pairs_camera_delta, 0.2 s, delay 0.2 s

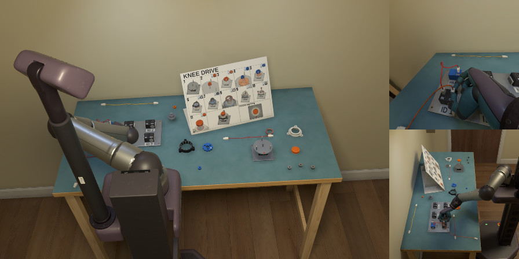R -414 33 1927, -64 48 60, 6 -75 66, 1, tips 17 35 106, 18 57 109, 7 45 63, -11 43 56, -22 42 51. Base. Camera 1429, -7 -69 -72

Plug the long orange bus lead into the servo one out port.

position x=-1 y=+4 z=+4 rotation rx=-0.7 ry=-5.1 rz=-5.5 grip=-1 thumb thumb_x=+3 thumb_y=+17 thumb_z=-11 index index_x=+4 index_y=-19 index_z=-13 middle middle_x=+0 middle_y=-1 middle_z=+0 ring ring_x=+0 ring_y=+0 ring_z=+0 little little_x=+0 little_y=+0 little_z=+0 | base forward=+0 left=+0 turn_left=+0.0
